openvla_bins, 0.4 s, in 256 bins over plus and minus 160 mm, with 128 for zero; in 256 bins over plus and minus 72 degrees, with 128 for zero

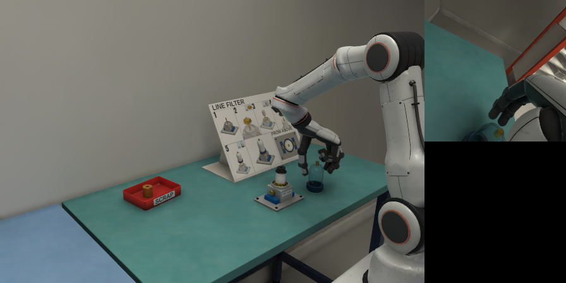R 360 93 1357, 3 94 33, 96 -12 26, 66, tips 21 23 176, 33 110 177, 9 110 178, -14 57 94, -30 55 85. Base. Camera 614, 0 -94 -33

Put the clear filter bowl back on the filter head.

128 140 132 128 128 128 124 128 128 128 128 128 128 128 128 128 128 128 128 128 128 128 128 128 128
